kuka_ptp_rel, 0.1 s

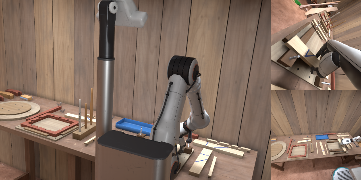R joints 6 18 120 52 50 -164, 591 86 65, 37 -1 -93, 6 100 1, 28, tips 19 33 177, 21 102 178, 9 64 89, -15 61 80, -31 59 72. Torso joints 530. Base. Camera -799 -269 790, 88 38 -27, 41 -91 6

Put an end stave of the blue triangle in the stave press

PTP_REL {A1 0.01, A2 0.03, A3 0.02, A4 0.04, A5 -0.02, A6 -0.06}
GRIP(31.6)
SET_thumb({thumb_x 0.3, thumb_y -3.1, thumb_z 0.0})
SET_index({index_x 0.1, index_y 2.3, index_z 0.0})
SET_middle({middle_x 0.0, middle_y -0.6, middle_z 1.0})
SET_ring({ring_x -0.6, ring_y -0.1, ring_z 1.3})
SET_little({little_x -0.3, little_y -0.5, little_z 1.1})
